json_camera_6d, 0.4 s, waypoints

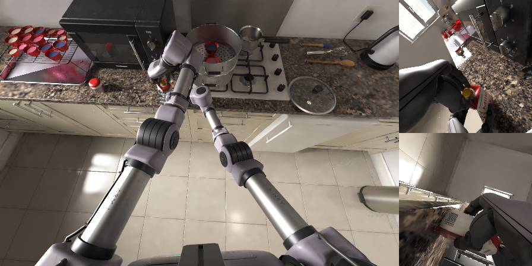R -174 -202 732, -57 -53 63, -78 58 -23, 50, tips 15 10 124, 23 75 125, 5 76 125, -13 76 122, -34 75 109. L -175 -248 651, 0 36 93, 99 14 -5, 23, tips 15 -27 124, 22 -65 126, 5 -66 125, -11 -40 66, -27 -38 59. Base. Camera 653, 0 -36 -93
{"right": {"position": [-0.174, -0.202, 0.732], "rotation": [0.242, 0.620, 0.746, -0.784, 0.578, -0.226], "gripper": 0.050, "thumb": [0.015, 0.010, 0.124], "index": [0.023, 0.075, 0.125], "middle": [0.005, 0.076, 0.125], "ring": [-0.013, 0.076, 0.122], "little": [-0.034, 0.075, 0.109]}, "left": {"position": [-0.175, -0.248, 0.651], "rotation": [0.147, -0.923, 0.356, 0.989, 0.138, -0.052], "gripper": 0.023, "thumb": [0.015, -0.027, 0.124], "index": [0.022, -0.065, 0.126], "middle": [0.005, -0.066, 0.125], "ring": [-0.011, -0.040, 0.066], "little": [-0.027, -0.038, 0.059]}, "base": [0.000, 0.000, 0.000]}

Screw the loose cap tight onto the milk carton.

{"right": {"position": [-0.174, -0.201, 0.732], "rotation": [0.242, 0.621, 0.746, -0.784, 0.578, -0.227], "gripper": 0.035, "thumb": [0.017, 0.036, 0.120], "index": [0.022, 0.063, 0.123], "middle": [0.005, 0.070, 0.124], "ring": [-0.013, 0.073, 0.121], "little": [-0.037, 0.072, 0.109]}, "left": {"position": [-0.175, -0.247, 0.651], "rotation": [0.149, -0.922, 0.357, 0.989, 0.139, -0.052], "gripper": 0.005, "thumb": [0.017, -0.050, 0.117], "index": [0.021, -0.053, 0.121], "middle": [0.005, -0.055, 0.120], "ring": [-0.011, -0.040, 0.063], "little": [-0.027, -0.038, 0.058]}, "base": [0.000, 0.000, 0.000]}
